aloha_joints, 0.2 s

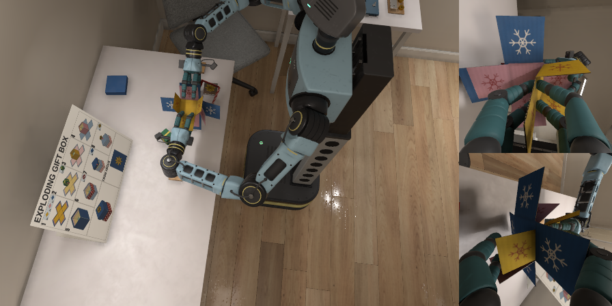R joints 62 37 -73 96 105 -50 -50, 475 31 974, -1 80 -60, -1 60 80, 100, tips 19 -60 130, 19 57 130, -19 57 130, -19 -60 131. L joints 28 38 -33 76 -52 79 -92, 477 116 954, -8 -99 -14, 0 -14 99, 0, tips 19 7 129, 19 -5 129, -19 -5 131, -19 7 130. Torso joints 730. Base. Camera 270 706 2118, 2 -37 -93, -99 -12 2
[0.484, 0.663, -0.568, 1.324, -0.913, 1.378, -1.611, 0.00, 0.019, 0.007, 0.129, 0.019, -0.005, 0.129, -0.019, -0.005, 0.131, -0.019, 0.007, 0.130, 1.075, 0.651, -1.282, 1.676, 1.834, -0.873, -0.865, 0.90, 0.019, -0.060, 0.130, 0.019, 0.057, 0.130, -0.019, 0.057, 0.130, -0.019, -0.060, 0.131, 0.730, 0.000, 0.000, 0.000]

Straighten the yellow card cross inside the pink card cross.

[0.485, 0.666, -0.568, 1.320, -0.914, 1.383, -1.611, 0.00, 0.019, -0.002, 0.125, 0.019, 0.009, 0.120, -0.019, 0.016, 0.118, -0.019, -0.013, 0.119, 1.057, 0.672, -1.263, 1.674, 1.865, -0.887, -0.907, 1.00, 0.018, -0.077, 0.127, 0.019, 0.076, 0.127, -0.019, 0.077, 0.126, -0.019, -0.078, 0.126, 0.730, 0.000, 0.000, 0.000]
